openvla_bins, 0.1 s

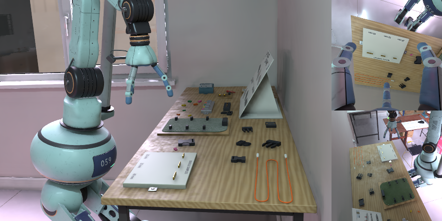R -68 -50 1249, 5 97 23, 47 -23 85, 142, tips 0 -82 147, 71 41 147, -71 41 147. Base. Camera 482, -5 -97 -23

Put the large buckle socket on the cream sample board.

128 128 128 128 128 128 255 128 129 128 127 128 128 129 128 128 128 128 128
